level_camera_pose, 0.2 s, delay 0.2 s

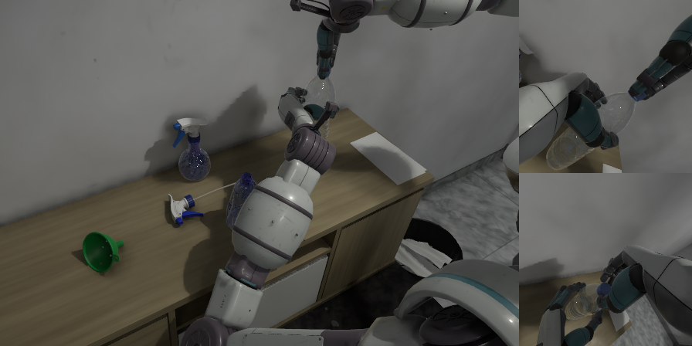R 197 557 1000, 0 100 0, 20 0 98, 32, tips 22 32 153, 33 85 154, 9 85 154. L 193 662 997, 58 26 77, 80 0 -60, 75, tips 22 -7 153, 29 -103 154, 6 -102 154. Camera 889, 5 68 74, 100 -7 0
R549639500500600500520500598032t500500500i500500500m500500500 L548665499558526577580500440075t500500500i500500500m500500500

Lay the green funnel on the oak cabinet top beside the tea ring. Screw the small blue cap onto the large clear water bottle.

R549639500500600500520500598022t500504500i500495500m500496500 L548666499558526577580500440060t501465496i500521498m501510498
